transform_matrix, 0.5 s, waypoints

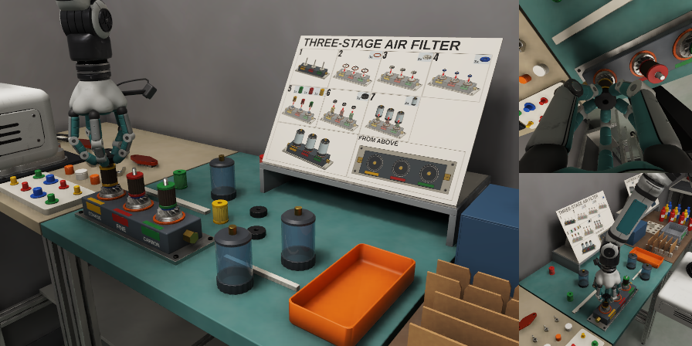R 382 167 132, 0 0 -100, -98 -18 0, 29, tips 0 -22 146, 21 -7 146, 14 18 146, -13 19 146, -21 -7 147. Base. Camera -79 -615 391, 72 61 -33, 64 -77 -3
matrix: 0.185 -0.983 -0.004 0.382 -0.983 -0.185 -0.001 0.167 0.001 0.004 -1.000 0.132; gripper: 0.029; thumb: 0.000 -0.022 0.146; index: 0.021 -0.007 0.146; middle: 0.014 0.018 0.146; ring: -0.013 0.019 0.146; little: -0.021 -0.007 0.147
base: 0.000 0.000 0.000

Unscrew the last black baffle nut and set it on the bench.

matrix: 0.082 -0.997 -0.002 0.396 -0.997 -0.082 0.001 0.165 -0.001 0.001 -1.000 0.152; gripper: 0.014; thumb: 0.000 -0.013 0.142; index: 0.009 -0.004 0.140; middle: 0.006 0.009 0.141; ring: -0.006 0.009 0.141; little: -0.010 -0.003 0.141
base: 0.000 0.000 0.001
